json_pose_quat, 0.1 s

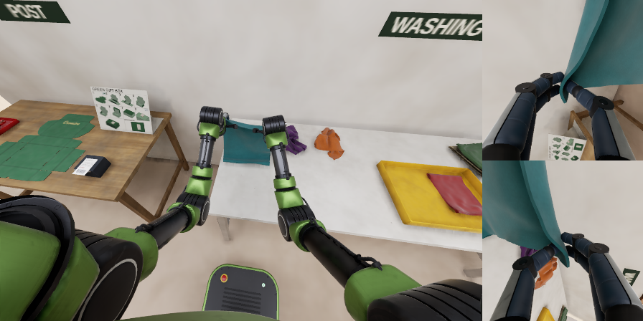R 778 -53 300, 92 -6 -39, 39 -3 92, 0, tips 0 -8 146, 12 6 148, -12 8 147. L 786 188 313, 92 -3 -39, -39 2 -92, 0, tips 0 10 146, 12 -6 148, -12 -8 148. Base. Head 8 52. Camera 110 11 861, 61 9 -79, 14 -99 0
{"right": {"position": [0.778, -0.053, 0.300], "rotation": [0.402, 0.611, 0.569, 0.376], "gripper": 0.000, "thumb": [0.000, -0.008, 0.146], "index": [0.012, 0.006, 0.148], "middle": [-0.012, 0.008, 0.147]}, "left": {"position": [0.786, 0.188, 0.313], "rotation": [0.386, -0.579, 0.599, -0.395], "gripper": 0.000, "thumb": [0.000, 0.010, 0.146], "index": [0.012, -0.006, 0.148], "middle": [-0.012, -0.008, 0.148]}, "base": [0.000, 0.000, 0.000], "head": [0.140, 0.907]}

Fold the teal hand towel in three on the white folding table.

{"right": {"position": [0.761, -0.053, 0.309], "rotation": [0.404, 0.609, 0.568, 0.379], "thumb": [0.000, 0.008, 0.138], "index": [0.012, -0.009, 0.142], "middle": [-0.012, -0.005, 0.141]}, "left": {"position": [0.769, 0.188, 0.321], "rotation": [0.387, -0.579, 0.599, -0.396], "thumb": [0.000, -0.007, 0.138], "index": [0.012, 0.008, 0.141], "middle": [-0.012, 0.007, 0.141]}}
